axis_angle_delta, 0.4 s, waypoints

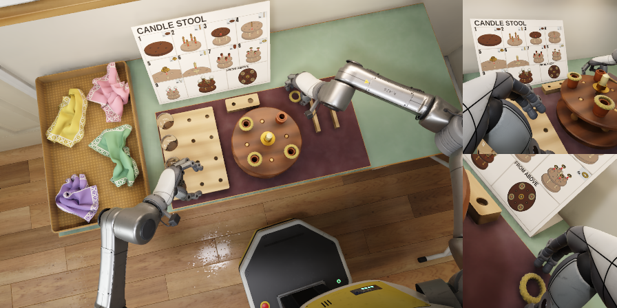R 741 -133 31, 1 1 -100, 96 27 1, 54, tips 13 16 134, 26 86 135, 7 86 135, -11 43 71. L 529 283 192, -13 -60 -79, -98 20 0, 55, tips 13 -15 134, 26 -86 135, 7 -86 136, -11 -43 71. Base. Camera 423 217 1087, 17 -6 -98, -30 -95 0

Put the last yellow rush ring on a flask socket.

right position: 0.0 0.0 -0.7; gripper: 5.3; thumb: 0.0 0.0 0.0; index: 0.0 0.0 0.0; middle: 0.0 0.0 0.0; ring: 0.0 0.0 0.0
left position: 0.0 0.0 0.0; gripper: 5.5; thumb: -0.1 0.0 0.0; index: 0.0 0.1 0.0; middle: 0.0 0.0 0.0; ring: 0.0 -0.1 0.0
base: 0.0 0.0 0.0
